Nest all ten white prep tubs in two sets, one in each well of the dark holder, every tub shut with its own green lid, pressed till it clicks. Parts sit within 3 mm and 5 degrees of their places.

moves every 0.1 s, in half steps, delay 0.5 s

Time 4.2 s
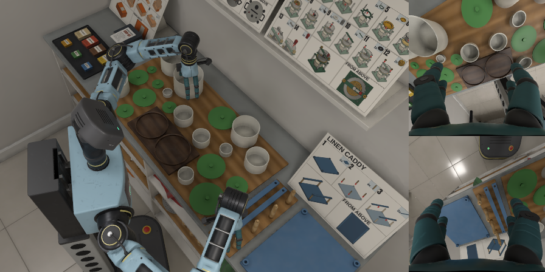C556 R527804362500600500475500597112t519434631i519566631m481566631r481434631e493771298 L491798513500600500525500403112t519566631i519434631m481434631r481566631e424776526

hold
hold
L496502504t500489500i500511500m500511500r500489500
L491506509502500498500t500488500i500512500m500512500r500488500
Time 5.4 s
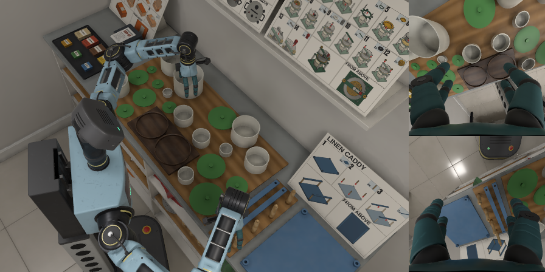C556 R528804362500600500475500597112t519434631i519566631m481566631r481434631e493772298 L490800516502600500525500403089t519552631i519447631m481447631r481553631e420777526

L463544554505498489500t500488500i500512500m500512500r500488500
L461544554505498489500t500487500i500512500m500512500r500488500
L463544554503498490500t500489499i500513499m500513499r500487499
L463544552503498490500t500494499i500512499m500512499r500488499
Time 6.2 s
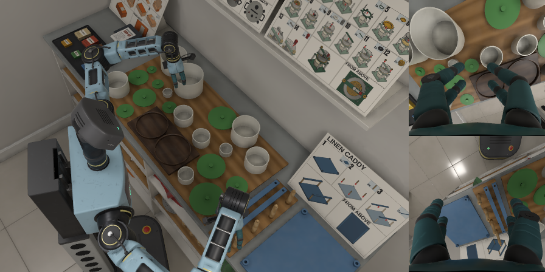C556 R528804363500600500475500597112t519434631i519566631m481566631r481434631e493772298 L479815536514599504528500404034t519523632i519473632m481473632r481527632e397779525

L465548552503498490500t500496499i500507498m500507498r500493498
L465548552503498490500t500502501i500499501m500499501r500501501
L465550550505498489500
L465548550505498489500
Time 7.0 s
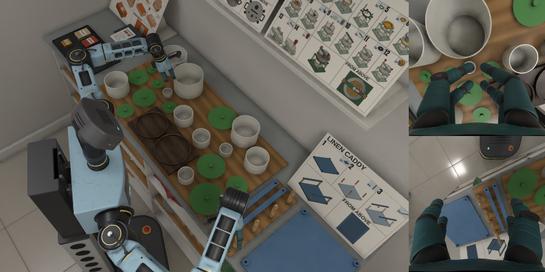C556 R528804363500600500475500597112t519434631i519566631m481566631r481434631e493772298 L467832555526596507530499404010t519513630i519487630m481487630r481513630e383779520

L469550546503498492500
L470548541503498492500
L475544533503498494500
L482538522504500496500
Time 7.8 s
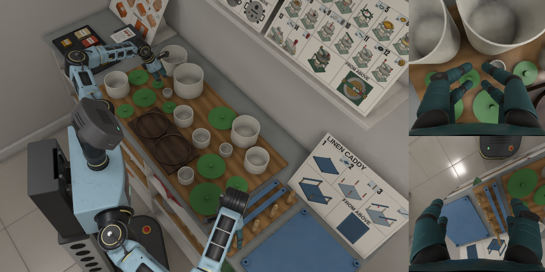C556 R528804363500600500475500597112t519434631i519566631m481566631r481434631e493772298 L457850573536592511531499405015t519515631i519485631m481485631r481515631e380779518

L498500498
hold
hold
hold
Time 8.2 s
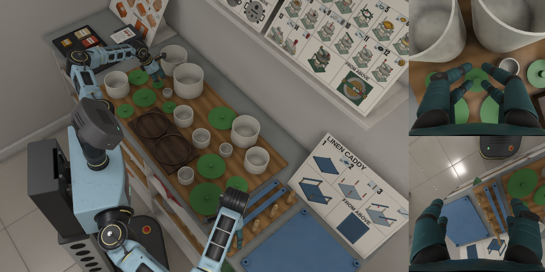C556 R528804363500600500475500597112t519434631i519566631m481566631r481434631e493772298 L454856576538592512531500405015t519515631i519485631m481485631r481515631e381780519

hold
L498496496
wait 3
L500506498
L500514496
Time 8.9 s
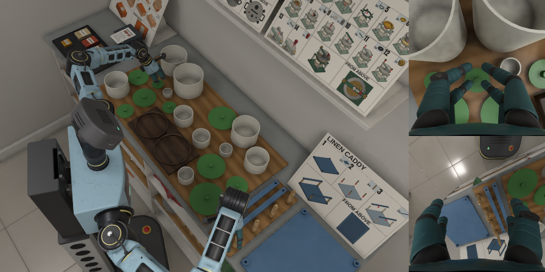C556 R528804363500600500475500597112t519434631i519566631m481566631r481434631e493772298 L454857576539591513532500405015t519515631i519485631m481485631r481515631e381780519

L498520496
L498520496
L500514498
L500510498
hold
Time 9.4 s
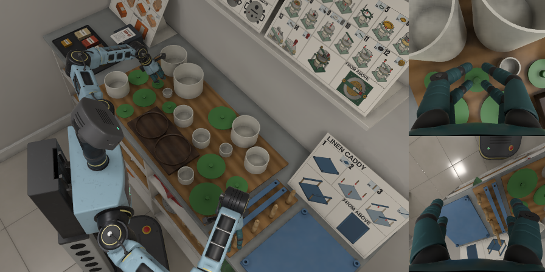C556 R528804363500600500475500597112t519434631i519566631m481566631r481434631e493772298 L454857576539591513532500405015t519515631i519485631m481485631r481515631e381780519

hold
hold
Lt500495500i500505500m500505500r500495500
hold
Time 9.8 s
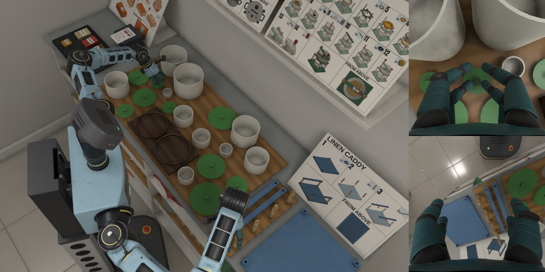C556 R528804363500600500475500597112t519434631i519566631m481566631r481434631e493772298 L454861576539591513532500405015t519515631i519485631m481485631r481515631e382781519

Lt500495500i500505500m500506500r500495500
Lt500495500i500506500m500506500r500494500
Lt500495500i500505500m500501500r500494500
Lt500495500i500506500r500500499
Lt500496498i500506497m500508497r500493497
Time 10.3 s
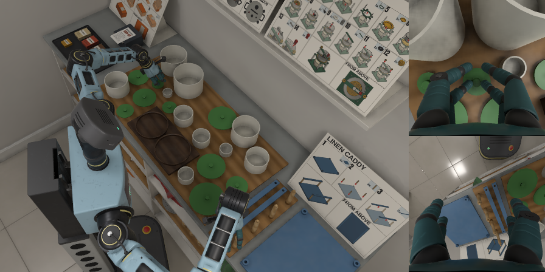C556 R528804363500600500475500597112t519434631i519566631m481566631r481434631e493772298 L454861576539591513532500405013t519514631i519485631m481485631r481515631e383781520

Lt500488494i500518490m500521490r500481490
Lt500480487i500531479m500533479r500468480
Lt500475483i500537471m500539470r500461471
Lr500461470
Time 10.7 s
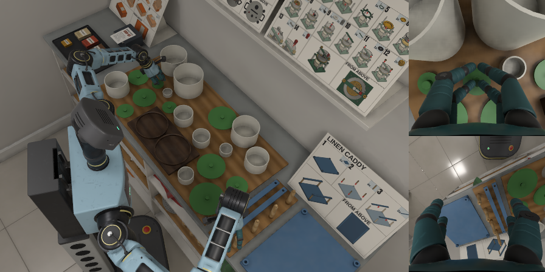C556 R528804363500600500475500597112t519434631i519566631m481566631r481434631e493772298 L454861576539591513532500405000t519508631i519492631m481490632r481509632e383781520

hold
L500498498
L500486496e494502499
L503466494e487502493
L514438480e481498490
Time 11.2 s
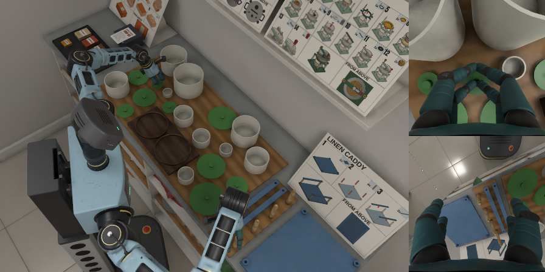C556 R528804363500600500475500597112t519434631i519566631m481566631r481434631e493772298 L454861576538591513532500405000t519504629i519495630m481492631r481508631e383781520

L526416465
L539404450
L548402441
L553406434
L559414429m500539470
L566434421
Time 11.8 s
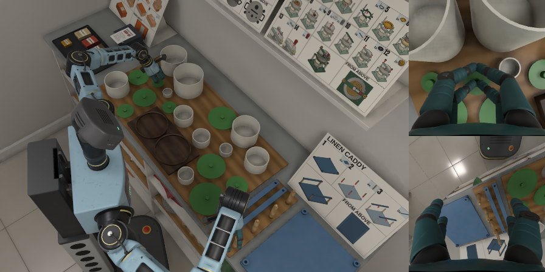C556 R528804363500600500475500597112t519434631i519566631m481566631r481434631e493772298 L455857575539591513532500405000t519504629i519495630m481492631r481508631e381781519

L573456412e526506515
L579480405
L580496403
L580508403
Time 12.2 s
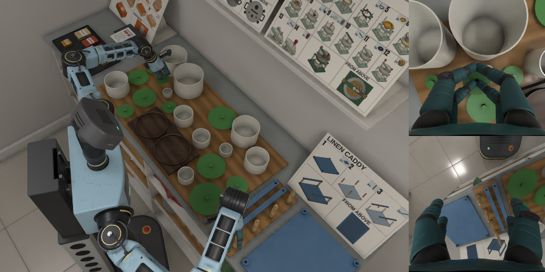C556 R528804363500600500475500597112t519434631i519566631m481566631r481434631e493771298 L463840566538591513532500405000t519504629i519495630m481492631r481508631e378778517

L578514401
L578516401
L578516403
L578518403
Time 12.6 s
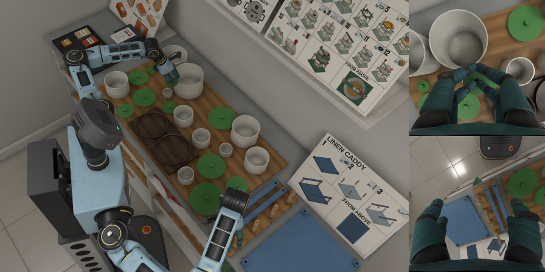C556 R528804363500600500475500597112t519434631i519566631m481566631r481434631e493771298 L475831551538591513532500405000t519504629i519495630m481492631r481508631e382779519

L578520403
L578520403
L578522403
L578522403
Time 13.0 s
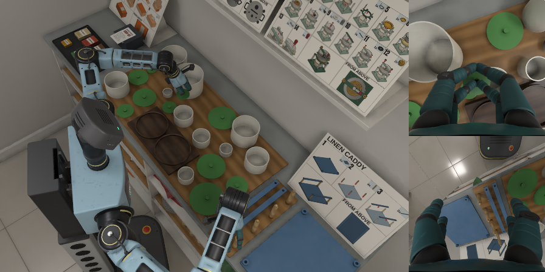C556 R528804363500600500475500597112t519434631i519566631m481566631r481434631e493771298 L489833535538592513532500405000t519504629i519495630m481492631r481508631e392779523

L578522403e613518488
L577524405
L577524405
L577526405
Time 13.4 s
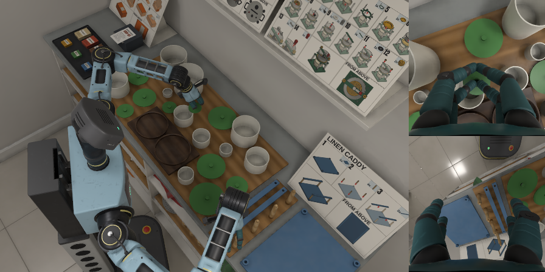C556 R528804363500600500475500597112t519434631i519566631m481566631r481434631e493771298 L504837518538592513532500405000t519504629i519495630m481492631r481508631e408782527

L577526405
L571530412
L560534423
L543534445
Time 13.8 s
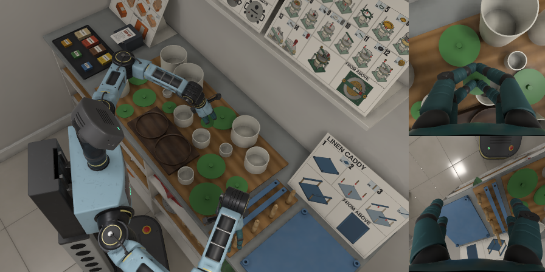C556 R528804362500600500475500597112t519434631i519566631m481566631r481434631e493771298 L518841501538592513532500405000t519504629i519495630m481492631r481508631e427786525

L525530469
L509520487
hold
hold
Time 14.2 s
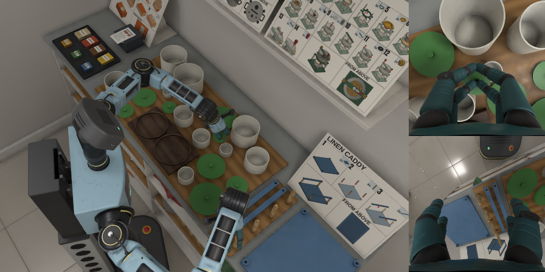C556 R528804362500600500475500597112t519434631i519566631m481566631r481434631e493771298 L532846485538592513532500405000t519504629i519495630m481492631r481508631e445790518

hold
hold
hold
L498500502
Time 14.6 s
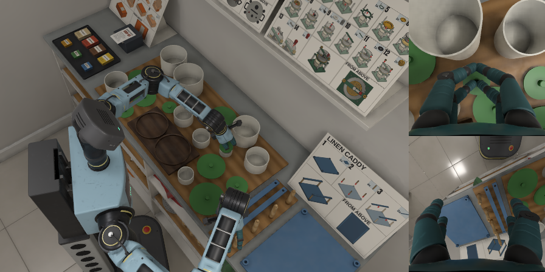C556 R528804362500600500475500597112t519434631i519566631m481566631r481434631e493771298 L538852478538592513532500405000t519504629i519495630m481492631r481508631e453793513

L498500504
hold
L498498502
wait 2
L498500500
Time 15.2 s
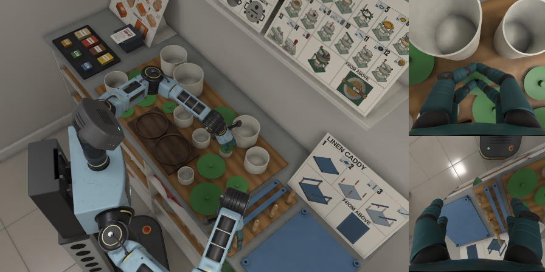C556 R528804362500600500475500597112t519434631i519566631m481566631r481434631e493771298 L538852478539591513532500405000t519504629i519495630m481492631r481508631e453793513

L498504500
L498510500
L498514498
L498516498
L498514500
L498512500
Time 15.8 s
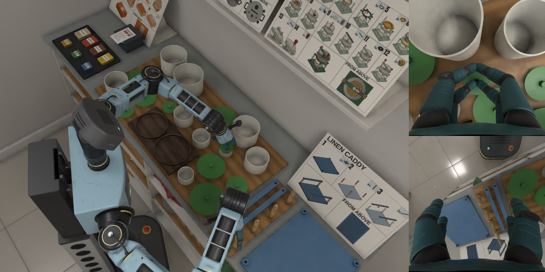C556 R528804362500600500475500597112t519434631i519566631m481566631r481434631e493771298 L538852478539591513532500405000t519504629i519495630m481492631r481508631e453793513

L498514500
hold
hold
hold
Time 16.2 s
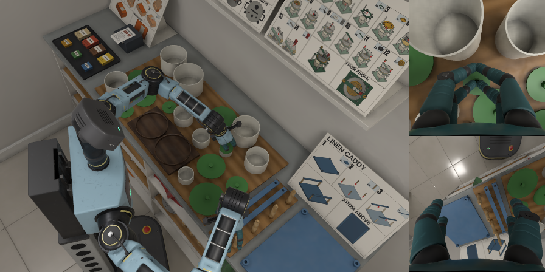C556 R528804362500600500475500597112t519434631i519566631m481566631r481434631e493771298 L538854478539591513532500405000t519504629i519495630m481492631r481508631e453794513

L498506502
L498498502
L496482502500498500500
L492464503500496500500
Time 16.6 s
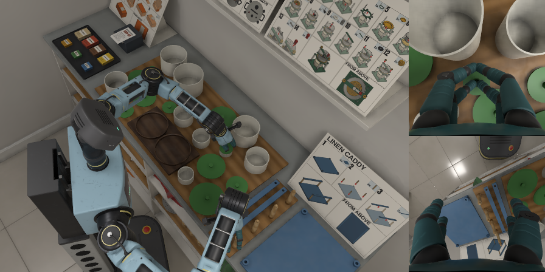C556 R528804362500600500475500597112t519434631i519566631m481566631r481434631e493771298 L538855478539591513532500405000t519504629i519495630m481492631r481508631e453794512

L477436510500488498500e488468515
L458418519500480498500
L437418531500468500500
L424432538500462502500
L416458543500456502500
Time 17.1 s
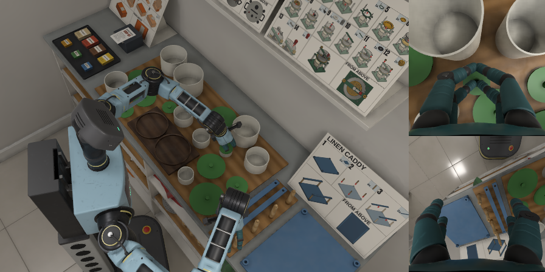C556 R528804362500600500475500597112t519434631i519566631m481566631r481434631e493772298 L538854478538592513532500405000t519504629i519495630m481492631r481508631e453794512

L414482545500454502500
L416500543500456502500
L422512538500460502500
L439514531500468502500
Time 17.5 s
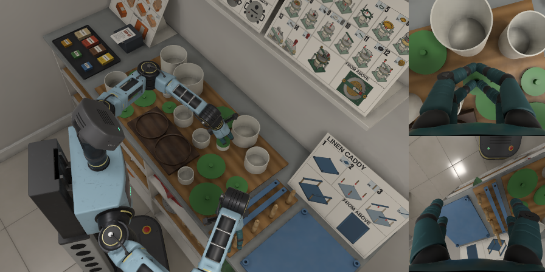C556 R528804362500600500475500597112t519434631i519566631m481566631r481434631e493772298 L532842481538591517541500409000t519504629i519495630m481492631r481508631e449788516

L456514521500478502500
L475508511500488502500
L488504503
hold
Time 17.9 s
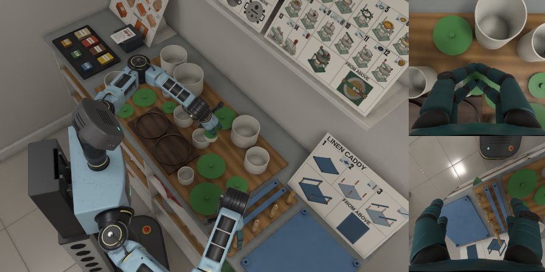C556 R528804362500600500475500597112t519434631i519566631m481566631r481434631e493772298 L518837489532591525563499423000t519504629i519495630m481492631r481508631e439786521

hold
hold
L498506500
L500516500
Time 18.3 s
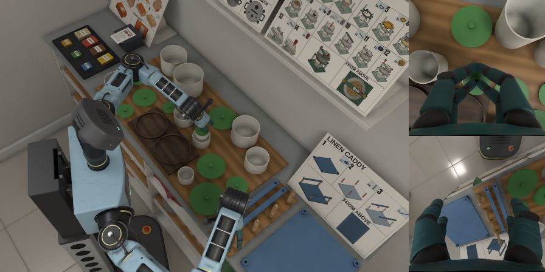C556 R528804362500600500475500597112t519434631i519566631m481566631r481434631e493772298 L509840493527591530574500433000t519504629i519495630m481492631r481508631e433787523

L500534500
L498548500
L496552500
L498546498
L498534498
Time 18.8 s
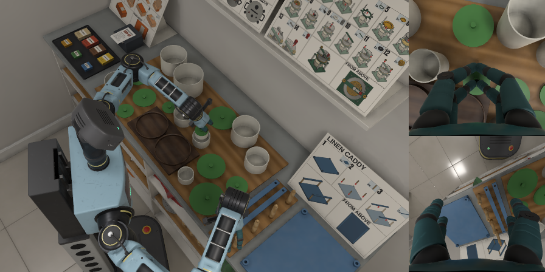C556 R528804362500600500475500597112t519434631i519566631m481566631r481434631e493772298 L509840493527592530575500433000t519504629i519495630m481492631r481508631e433787523

L498522498
L498512500
L498504500
hold
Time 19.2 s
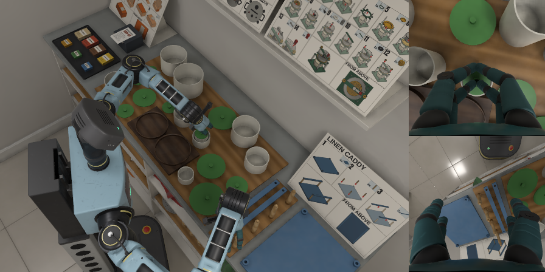C556 R528804362500600500475500597112t519434631i519566631m481566631r481434631e493772298 L509848493527592530575500433000t519504629i519495630m481492631r481508631e434789523

hold
L498500498
L498502498
L498506498
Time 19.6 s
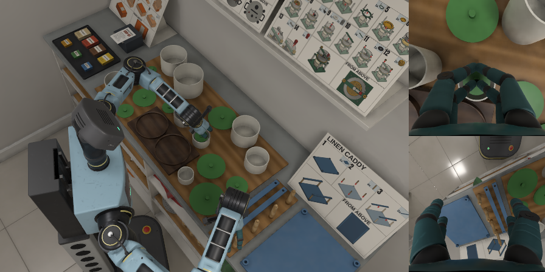C556 R528804362500600500475500597112t519434631i519566631m481566631r481434631e493772298 L509853493527592530575500434000t519504629i519495630m481492631r481508631e434791523

L498506498502498500500t500477485i500536472r500462471
L498504500t500484490i500527481m500531480r500471480
L498502500t500499498i500507495m500511494r500490494
Lt500510501i500492500m500495499r500506499
Lt500510502i500490501m500492500r500508500
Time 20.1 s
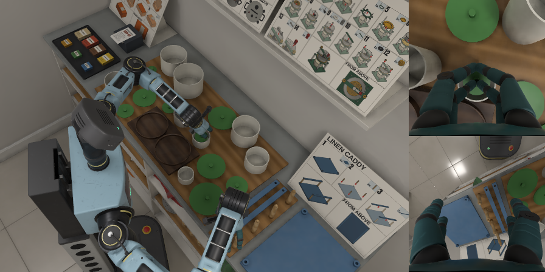C556 R528804362500600500475500597112t519434631i519566631m481566631r481434631e493772298 L509853493527592530575500433000t519504629i519495630m481492631r481508631e434791523

Lt500508502m500491501r500509501
Lm500494501r500506501
Lm500498500r500502500
hold
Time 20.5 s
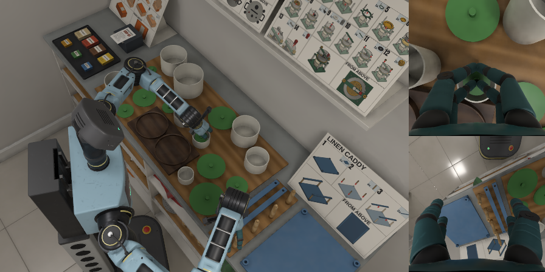C556 R528804362500600500475500597112t519434631i519566631m481566631r481434631e493772298 L509854493527591531575501434000t519505629i519495630m481492631r481508631e434791523

Li500499500
hold
hold
L496484504
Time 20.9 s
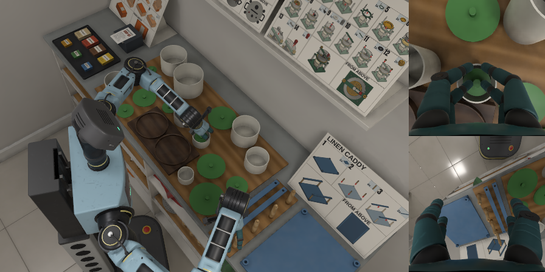C556 R528804362500600500475500597112t519434631i519566631m481566631r481434631e493772298 L509854493526591531575501434013t519515631i519486631m481484631r481516631e434791522

L492470515500496498500
L478462541500488498500
L465464568500478500500
L451470590500470500500
L442478601500464500500
L434484603500460500500
L428488602500458500500
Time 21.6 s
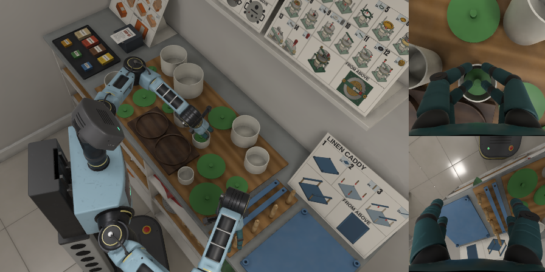C556 R528804362500600500475500597112t519434631i519566631m481566631r481434631e493772298 L508852494527591531576500434014t519515631i519484631m481484631r481516631e433791523

L419490595500458500500
L413492590500456502500
L406494580500454502500
L403498571502454502500
